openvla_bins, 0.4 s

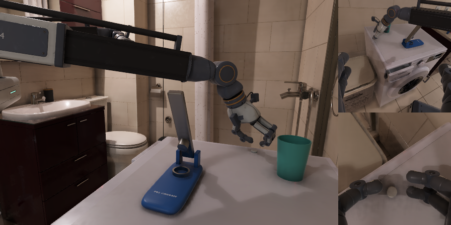R 266 91 659, 52 80 30, 55 -4 -84, 30, tips 0 -24 129, 12 23 130, -12 23 130. L -137 -243 912, 53 54 -65, -78 0 -63, 126, tips 0 75 145, 12 -74 147, -12 -74 147. Camera 1106, 0 -98 -21

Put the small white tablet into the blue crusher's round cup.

124 135 127 128 128 128 61 128 128 128 128 128 128 128 128 128 128 128 128 128 128 128 255 128 128 128 128 128 128 128 128 128
